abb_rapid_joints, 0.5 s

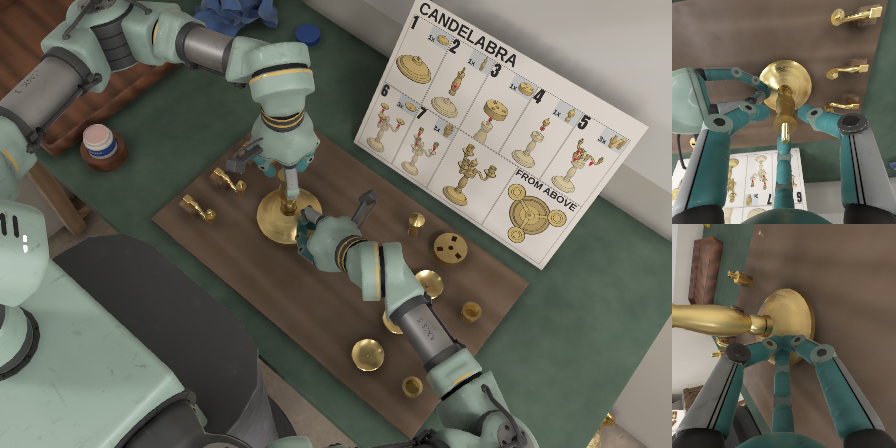R joints 53 37 -77 112 -127 46 -20, 449 21 46, 18 76 -62, -14 -61 -78, 0, tips 0 -9 147, 6 0 147, -6 0 147. L joints 81 23 -77 106 -140 127 149, 456 67 156, 0 0 -100, -38 92 0, 38, tips 0 27 146, 24 -14 147, -23 -13 146. Torso joints 363. Base. Camera 73 -321 1011, 38 28 -88, 64 -77 3
T_ROB_R: MoveAbsJ [53.1,37.1,-77.4,112.3,-127.1,46.3,-19.8], vmax, fine, tool0;
T_ROB_R: g_MoveTo 0.0;
T_ROB_R: Set_thumb [0.0,-9.2,147.2];
T_ROB_R: Set_index [5.6,0.4,146.9];
T_ROB_R: Set_middle [-5.8,0.4,146.9];
T_ROB_L: MoveAbsJ [81.3,23.2,-76.9,106.5,-139.9,126.6,149.5], vmax, fine, tool0;
T_ROB_L: g_MoveTo 38.0;
T_ROB_L: Set_thumb [0.0,26.8,146.5];
T_ROB_L: Set_index [23.6,-13.7,146.5];
T_ROB_L: Set_middle [-23.4,-13.4,146.4];
Set_torso [363.0];
Set_base [0.0,0.0,0.0];

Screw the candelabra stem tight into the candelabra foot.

T_ROB_R: MoveAbsJ [53.0,36.9,-77.6,112.0,-127.1,46.5,-19.9], vmax, fine, tool0;
T_ROB_R: g_MoveTo 0.3;
T_ROB_R: Set_thumb [0.0,2.5,141.0];
T_ROB_R: Set_index [-9.7,-5.7,137.9];
T_ROB_R: Set_middle [9.7,-4.9,138.1];
T_ROB_L: MoveAbsJ [78.9,22.7,-73.6,106.4,-144.5,131.4,169.3], vmax, fine, tool0;
T_ROB_L: g_MoveTo 37.7;
T_ROB_L: Set_thumb [0.0,26.1,146.4];
T_ROB_L: Set_index [22.7,-13.0,146.6];
T_ROB_L: Set_middle [-22.9,-12.8,146.4];
Set_base [-0.1,0.1,0.0];
